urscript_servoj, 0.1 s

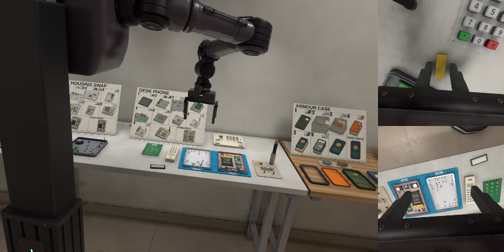R joints 69 64 -85 99 -77 -11 124, 441 -324 1043, 0 0 -100, 0 100 0, 110. L joints 15 22 -2 48 -41 -56 -22, 459 375 794, 0 0 -100, 81 59 0, 32. Torso joints 945. Base. Camera -630 -456 1400, 93 15 -34, 19 -98 9
servoj([1.2025, 1.1130, -1.4919, 1.7344, -1.3445, -0.2000, 2.1635]) # right
rq_move(0) # right
servoj([0.2639, 0.3859, -0.0368, 0.8306, -0.7217, -0.9703, -0.3768]) # left
rq_move(181) # left
set_torso([0.945])
set_base([0.000, 0.000, 0.0000])

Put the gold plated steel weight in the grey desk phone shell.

servoj([1.2026, 1.1121, -1.4919, 1.7332, -1.3448, -0.1999, 2.1634]) # right
servoj([0.2689, 0.3844, -0.0448, 0.8161, -0.7101, -0.9608, -0.3838]) # left
